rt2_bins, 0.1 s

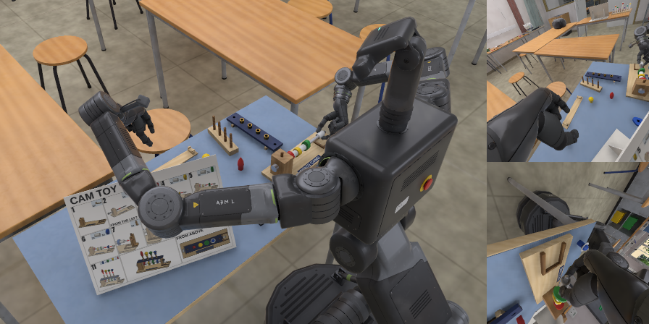R 375 -263 810, 17 92 -35, -87 -3 -50, 7, tips 15 32 124, 16 62 125, 7 45 62, -10 43 56, -22 42 51. L 537 329 1051, -22 -26 -94, -77 64 0, 23, tips 15 -21 124, 15 -73 125, 6 -43 74, -10 -40 66, -22 -39 60. Base. Camera -320 740 1878, 52 -46 -72, -67 -74 0

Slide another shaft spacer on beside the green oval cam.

0 128 128 128 128 128 128 255 128 128 128 128 128 128 128 128 128 128 128 128 128 128 128 128 128 128 128 128 128 194 128 128 128 128 128 128 128 128 128 128 128 128 128 128 128 128 128 128
